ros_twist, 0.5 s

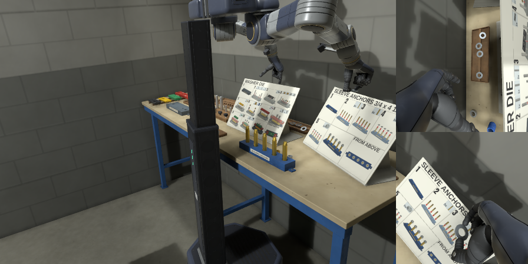R 412 -289 306, 0 0 -100, 97 26 0, 16, tips 17 25 107, 17 68 108, 7 45 64, -10 42 57, -22 41 52. L 384 317 261, -25 42 -87, -76 47 45, 72, tips 15 12 123, 15 -105 124, 6 -44 75, -10 -40 66, -21 -39 59. Base. Camera -391 -1180 595, 20 91 -35, 97 -24 -8

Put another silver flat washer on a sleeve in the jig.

right_twist: {linear: {x: 0.000, y: 0.000, z: 0.000}, angular: {x: 0.00, y: 0.00, z: 0.00}}
right_gripper: {position: 0.001}
right_thumb: {thumb_x: 0.000, thumb_y: 0.000, thumb_z: 0.000}
right_index: {index_x: 0.000, index_y: 0.000, index_z: 0.000}
right_middle: {middle_x: 0.000, middle_y: 0.000, middle_z: 0.000}
right_ring: {ring_x: 0.000, ring_y: 0.000, ring_z: 0.000}
right_little: {little_x: 0.000, little_y: 0.000, little_z: 0.000}
left_twist: {linear: {x: -0.009, y: -0.015, z: -0.008}, angular: {x: -0.44, y: 0.29, z: -0.57}}
left_gripper: {position: 0.072}
left_thumb: {thumb_x: 0.000, thumb_y: 0.000, thumb_z: 0.000}
left_index: {index_x: 0.000, index_y: 0.000, index_z: 0.000}
left_middle: {middle_x: 0.000, middle_y: 0.000, middle_z: 0.000}
left_ring: {ring_x: 0.000, ring_y: 0.000, ring_z: 0.000}
left_little: {little_x: 0.000, little_y: 0.000, little_z: 0.000}
cmd_vel: {linear: {x: 0.000, y: 0.000}, angular: {z: 0.000}}
